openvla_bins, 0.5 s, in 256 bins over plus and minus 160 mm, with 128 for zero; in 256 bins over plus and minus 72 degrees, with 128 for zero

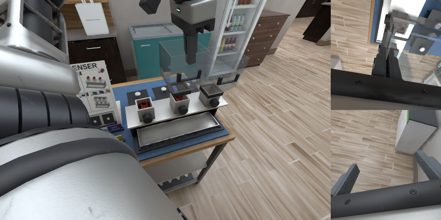R 516 83 -12, 80 16 58, 52 31 -80, 110. L 65 -135 327, 16 63 76, -30 -70 65, 3. Base. Head 45 46. Camera 511, 0 -70 -72

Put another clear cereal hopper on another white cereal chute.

128 128 128 128 128 128 255 131 136 128 127 128 128 0 128 128 128 128 128
